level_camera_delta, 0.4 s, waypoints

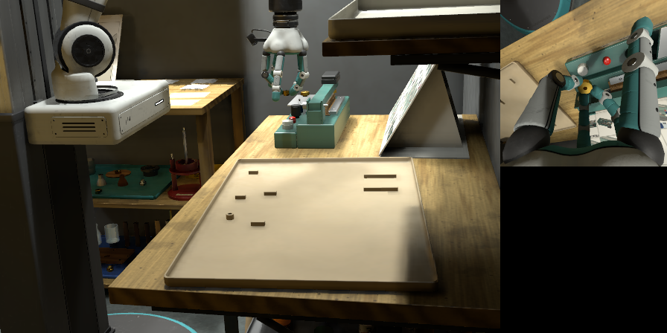R 69 305 1650, -4 100 -2, 100 4 1, 18, tips 0 -16 146, 98 -32 141, 11 15 146, -9 13 145, -89 -29 145. Base. Camera 438, -2 29 96, 100 6 0

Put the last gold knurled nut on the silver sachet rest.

R535492645501505499485t501520487i502499498m489480486r507488492l500500500 B500500500
